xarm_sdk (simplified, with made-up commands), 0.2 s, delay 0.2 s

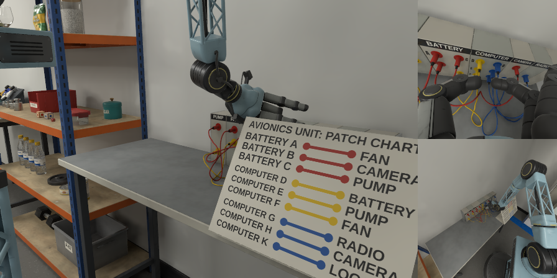R 545 -571 216, 69 -47 -56, -41 -88 23, 15, tips 0 -22 156, 30 119 162, 0 17 157, -30 122 159. Base. Camera -469 -713 412, 92 31 -24, 32 -95 -1
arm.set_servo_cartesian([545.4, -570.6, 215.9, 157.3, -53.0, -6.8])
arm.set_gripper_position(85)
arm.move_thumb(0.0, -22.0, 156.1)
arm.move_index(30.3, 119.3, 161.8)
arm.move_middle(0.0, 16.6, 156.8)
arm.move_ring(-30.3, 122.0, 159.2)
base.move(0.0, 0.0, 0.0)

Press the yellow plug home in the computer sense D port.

arm.set_servo_cartesian([566.0, -572.0, 168.9, 126.9, -60.2, 24.1])
arm.set_gripper_position(119)
arm.move_thumb(0.0, -23.5, 158.1)
arm.move_index(30.3, 124.2, 157.6)
arm.move_middle(0.0, 21.2, 159.8)
arm.move_ring(-30.3, 124.6, 156.4)
base.move(0.2, 0.0, 0.0)
